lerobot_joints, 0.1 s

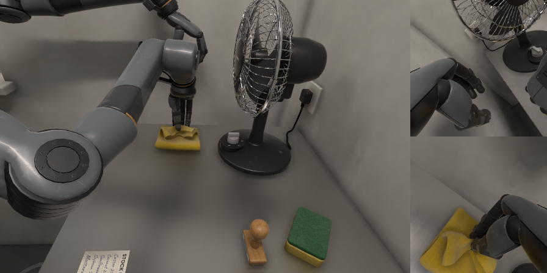R joints 31 44 -25 98 58 -79 -9, 601 -227 49, -14 -14 -98, 72 67 -20, 0, tips 14 36 124, 24 49 124, 6 53 127, -13 48 121. L joints 84 3 -47 43 59 -64 5, 711 -158 201, 1 0 -100, -70 71 -1, 30, tips 17 -24 123, 26 -70 125, 6 -70 124, -15 -70 121. Torso joints 727. Camera 192 -670 403, 65 53 -55, 66 -75 6
{"right_j1.pos": 30.9, "right_j2.pos": 43.9, "right_j3.pos": -25.4, "right_j4.pos": 98.0, "right_j5.pos": 57.6, "right_j6.pos": -79.3, "right_j7.pos": -8.9, "right_grip.pos": 0, "right_thumb_x.pos": 14.0, "right_thumb_y.pos": 35.7, "right_thumb_z.pos": 123.9, "right_index_x.pos": 23.6, "right_index_y.pos": 48.6, "right_index_z.pos": 124.3, "right_middle_x.pos": 5.6, "right_middle_y.pos": 53.1, "right_middle_z.pos": 127.0, "right_ring_x.pos": -12.6, "right_ring_y.pos": 47.6, "right_ring_z.pos": 120.9, "left_j1.pos": 83.7, "left_j2.pos": 2.6, "left_j3.pos": -46.6, "left_j4.pos": 43.2, "left_j5.pos": 58.6, "left_j6.pos": -63.7, "left_j7.pos": 5.4, "left_grip.pos": 31, "left_thumb_x.pos": 16.9, "left_thumb_y.pos": -23.6, "left_thumb_z.pos": 123.3, "left_index_x.pos": 25.6, "left_index_y.pos": -70.1, "left_index_z.pos": 124.7, "left_middle_x.pos": 5.6, "left_middle_y.pos": -70.3, "left_middle_z.pos": 124.5, "left_ring_x.pos": -14.7, "left_ring_y.pos": -70.4, "left_ring_z.pos": 121.0, "t1.pos": 727.4}

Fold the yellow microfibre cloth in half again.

{"right_j1.pos": 30.7, "right_j2.pos": 43.8, "right_j3.pos": -25.5, "right_j4.pos": 97.8, "right_j5.pos": 57.4, "right_j6.pos": -79.0, "right_j7.pos": -9.1, "right_grip.pos": 0, "right_thumb_x.pos": 23.0, "right_thumb_y.pos": 78.8, "right_thumb_z.pos": 100.8, "right_index_x.pos": 21.6, "right_index_y.pos": 25.0, "right_index_z.pos": 111.5, "right_middle_x.pos": 5.6, "right_middle_y.pos": 35.5, "right_middle_z.pos": 117.6, "right_ring_x.pos": -12.1, "right_ring_y.pos": 47.5, "right_ring_z.pos": 120.9, "left_j1.pos": 83.6, "left_j2.pos": 2.6, "left_j3.pos": -46.6, "left_j4.pos": 43.2, "left_j5.pos": 58.6, "left_j6.pos": -63.7, "left_j7.pos": 5.5, "left_grip.pos": 32, "left_thumb_x.pos": 16.7, "left_thumb_y.pos": -23.0, "left_thumb_z.pos": 123.2, "left_index_x.pos": 26.1, "left_index_y.pos": -70.5, "left_index_z.pos": 124.7, "left_middle_x.pos": 5.6, "left_middle_y.pos": -70.7, "left_middle_z.pos": 124.4, "left_ring_x.pos": -14.5, "left_ring_y.pos": -70.5, "left_ring_z.pos": 121.0, "t1.pos": 727.4}
